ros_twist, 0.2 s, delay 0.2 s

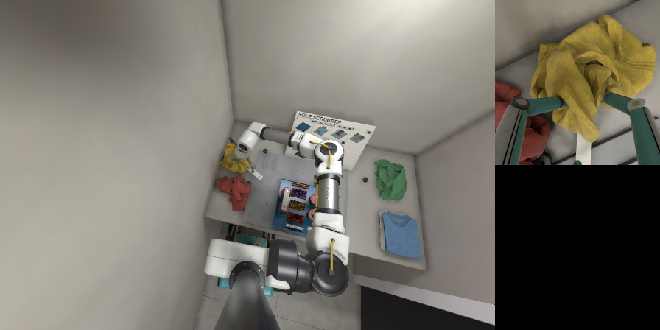R 532 143 848, 11 20 -97, 51 -85 -12, 73, tips 0 -5 199, 9 9 200, -96 56 194. Base. Camera 46 6 1916, 40 7 -92, 16 -99 0

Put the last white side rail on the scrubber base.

twist: {linear: {x: 0.001, y: 0.005, z: -0.002}, angular: {x: 0.00, y: -0.03, z: 0.04}}
gripper: {position: 0.058}
thumb: {thumb_x: 0.000, thumb_y: 0.000, thumb_z: 0.000}
index: {index_x: 0.000, index_y: 0.000, index_z: 0.000}
middle: {middle_x: 0.000, middle_y: 0.000, middle_z: 0.000}
cmd_vel: {linear: {x: 0.000, y: 0.000}, angular: {z: 0.00}}
